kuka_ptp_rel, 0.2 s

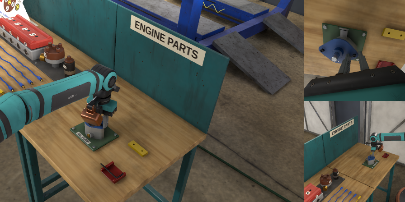R joints -36 -1 103 0 78 169, 529 341 92, 0 0 -100, 73 -68 0, 24. Camera 267 -564 930, 37 71 -60, 91 -39 11

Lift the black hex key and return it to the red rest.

PTP_REL {A1 0.29, A2 -0.83, A3 -0.41, A4 -0.02, A5 0.04, A6 -2.26}
